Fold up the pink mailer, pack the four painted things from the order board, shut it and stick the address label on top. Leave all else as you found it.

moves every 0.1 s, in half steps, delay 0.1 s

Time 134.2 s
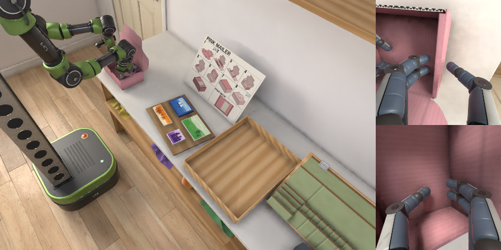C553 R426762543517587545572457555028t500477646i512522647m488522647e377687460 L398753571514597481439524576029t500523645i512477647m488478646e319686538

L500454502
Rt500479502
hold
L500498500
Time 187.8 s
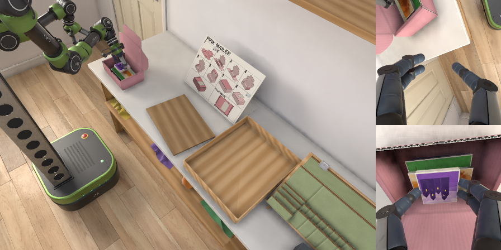C553 R413750549509599507439501579065t500460645i512542646m488541646e373684475 L358738582549587499414549488049t500534645i512467647m488467647e287689521

R498530498
hold
hold
hold
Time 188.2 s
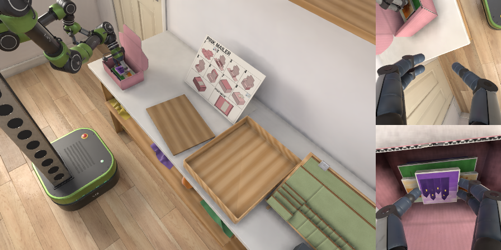C553 R413755549509599507438500579065t500460645i512542646m488541646e374683476 L358738582549587499414549488049t500534645i512467647m488467647e287689521

hold
hold
R500500498
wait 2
R500500498t500507500i500495500m500493500
Rt500501500i500500501m500499500
Rt500499500i500502500m500502500
Rt500498500i500503500m500503500
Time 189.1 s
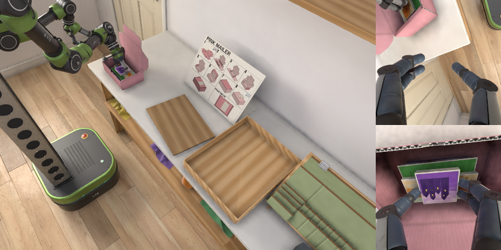C553 R413755549509599507438500579067t500458645i512542647m488542647e374683476 L358738582549587499414549488049t500534645i512467647m488467647e287689521

Rt500497500i500504500m500504500
Rt500494500i500506500m500505500
Ri500506500m500503500
Ri500506500
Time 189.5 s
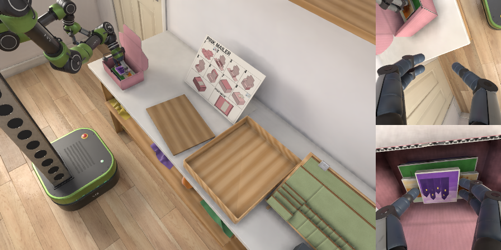C553 R413755549509599507438500579075t500454645i512546646m488546647e374683476 L358738582549587499414549488049t500534645i512467647m488467647e287689521

Ri500505500
hold
R500494498
R500484498
R502468498i500499500
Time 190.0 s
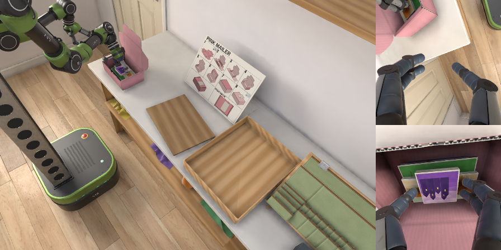C553 R413755549509599507438500579080t500452645i512551646m488547647e374683476 L358738582549587499414549488049t500534645i512467647m488467647e287689521

R501452496i500497500
R504442485i500496500
R510438465
R518446438
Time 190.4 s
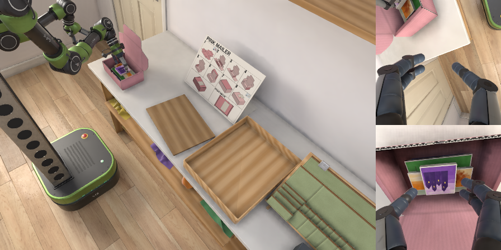C553 R413747548509599507438500579078t500452645i512548646m488547647e373684475 L358738582549587499414549488049t500534645i512467647m488467647e287689521

R527460415
R525476417
R517488442
hold
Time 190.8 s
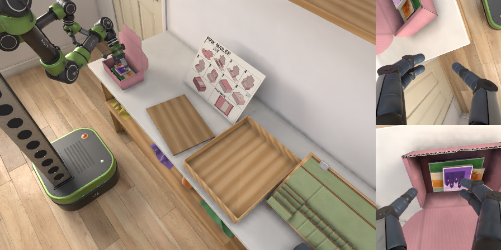C553 R417741536509599508438499579078t500452645i512547646m488547647e372687465 L358738582549587499414549488049t500534645i512467647m488467647e287689521

hold
hold
hold
R521492457t500505500i500495500m500496500
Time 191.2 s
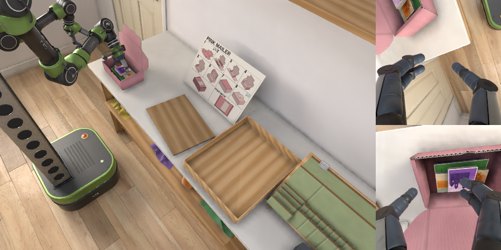C553 R418741534509599507438500579078t500452645i512547646m488547647e372688462 L358738582549587499414549488049t500534645i512467647m488467647e287689521

R544486416m500495500
R561484384t500505500i500494500m500495500
R566484375502502500500t500505500i500495500m500495500
R571482384506508503500t500505500i500495500m500495500
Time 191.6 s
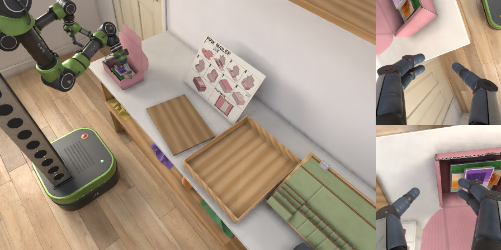C553 R425739521508599508438499579068t500457645i512542646m488543647e370689455 L358738582549587499414549488049t500534645i512467647m488467647e287689521

R573478398513516508500t500508500i500494500m500494500
R568478430518526513500t500502500i500498500m500497500
R557480458522532516500m500499500
R549484483524534518500
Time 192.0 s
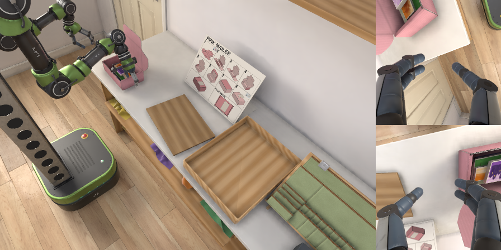C553 R437736506504599515447490584058t500463645i512537646m488538647e368690447 L358738582549587499414549488049t500534645i512467647m488467647e287689521

R541486496524536518500
R536488502523536520500
R536486506523536520500
R534486505525536520500
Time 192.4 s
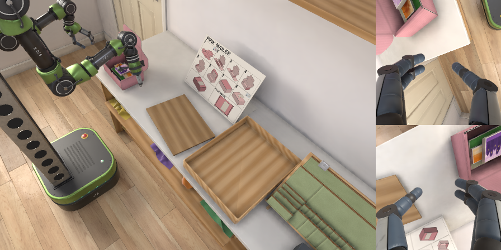C553 R444734505497596528467473590059t500461645i512538646m488538647e372689450 L358738582549587499414549488049t500534645i512467647m488467647e287689521

R533486507525536518500
R531488507527534518500
R531488507528534516500
R531488509530534517500
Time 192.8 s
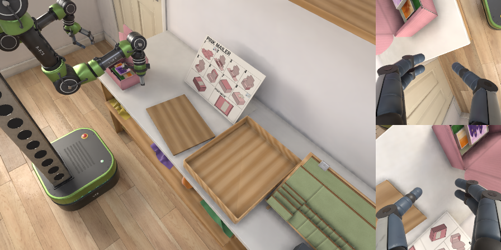C553 R450731507494590543489457589059t500461645i512538646m488538647e378688452 L358738582549587499414549488049t500534645i512467647m488467647e287689521

R531488509530534517500
R533488509530536517500
R531490509527536518500
R531490509527536518500
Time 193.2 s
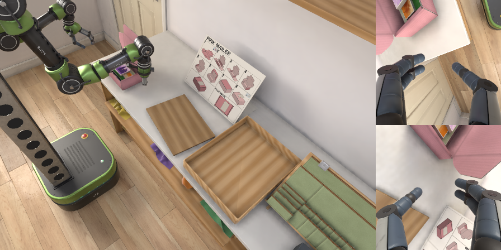C553 R455730509496581559512442581059t500461645i512538646m488538647e382688452 L358738582549587499414549488049t500534645i512467647m488467647e287689521

R531490509527536520500
R531490507525536522500
R531490507525536524500
R531488507523534524500
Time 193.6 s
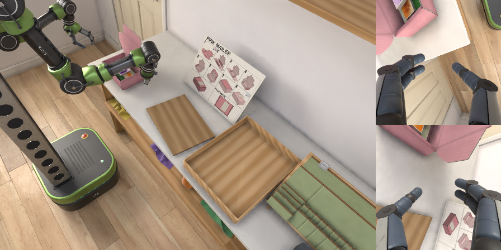C553 R461728511500571570535434567059t500461645i512538646m488538647e385687452 L358738582549587499414549488049t500534645i512467647m488467647e287689521

R533488507523534524500
R531488507523534524500
R531490509525534522500
R531490509525536522500
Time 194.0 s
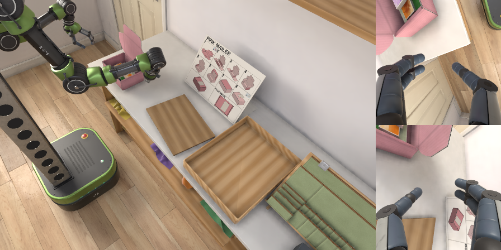C553 R466726512506562578556433549059t500461645i512538646m488538647e389686452 L358738582549587499414549488049t500534645i512467647m488467647e287689521

R531490511525536520500
R531490509525536520500
R529490509524534518500
R519492505518524513500
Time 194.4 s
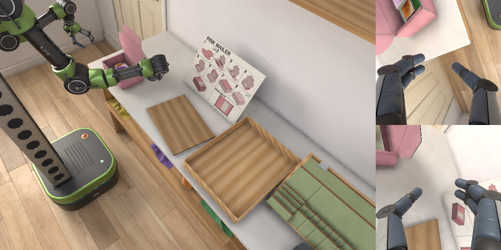C553 R472725514516551584572435526059t500461645i512538646m488538647e391686451 L358738582549587499414549488049t500534645i512467647m488467647e287689521

hold
hold
hold
hold
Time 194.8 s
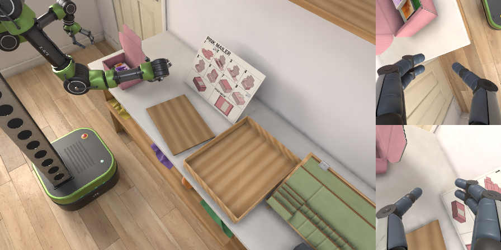C553 R474724515521547586576437516059t500461645i512538646m488538647e391686450 L358738582549587499414549488049t500534645i512467647m488467647e287689521

hold
hold
R496498499
R496498501
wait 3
R495500509 L524492518491492491500t500504500i500496500m500496500
